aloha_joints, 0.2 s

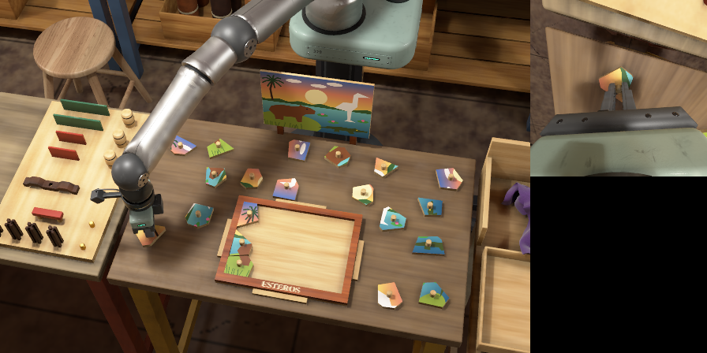R joints 26 78 3 33 -3 70 46, 703 -308 22, 0 0 -100, -94 -34 0, 11. Torso joints 588. Base. Camera 1502 222 1480, -55 -17 -81, -22 97 -5
[0.449, 1.353, 0.054, 0.570, -0.057, 1.216, 0.803, 0.10, 0.588, 0.000, 0.000, 0.000]

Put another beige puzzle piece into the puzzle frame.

[0.449, 1.347, 0.054, 0.574, -0.057, 1.218, 0.803, 0.07, 0.588, 0.000, 0.000, 0.000]
